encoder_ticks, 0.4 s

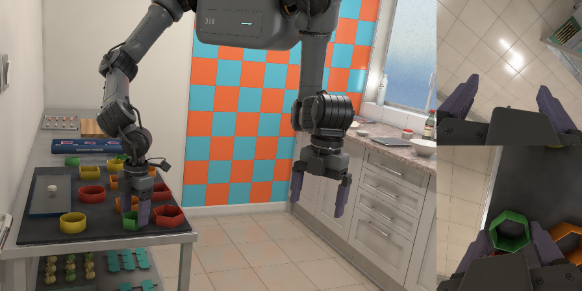R joints 40 11 -75 66 -67 -45 133, 399 -32 39, 0 0 -100, -9 -100 0, 67. L joints -16 -4 29 122 14 -107 -43, 274 421 190, 0 0 -100, 0 -100 0, 94. Torso joints 667. Base. Camera 1080 726 524, -78 -57 -26, -61 79 9
2501,2172,1198,2799,1290,1542,3564,67,1866,1997,2382,3442,2206,832,1562,94,667,0,0,2048

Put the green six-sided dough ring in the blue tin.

2499,2176,1198,2805,1295,1542,3562,64,1866,1997,2382,3442,2206,832,1562,94,667,0,0,2048
